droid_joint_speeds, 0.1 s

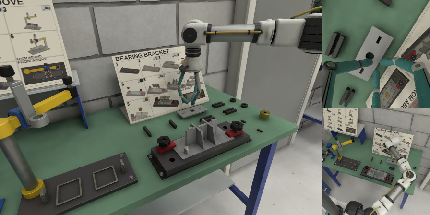R joints 95 31 -88 77 87 -89 49, 731 -193 877, 5 0 -100, 100 -6 5, 17, tips 0 -15 199, 13 7 200, -13 8 200. Torso joints 280. Base. Camera 142 244 1225, 80 -39 -46, -47 -88 -6

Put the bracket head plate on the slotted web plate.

[-0.02, -0.02, 0.00, -0.03, 0.01, -0.01, -0.04, 0.74, 0.000, -0.055, 0.000, 0.046, 0.026, 0.000, -0.046, 0.026, 0.000, 0.000, 0.000, 0.000, 0.00]
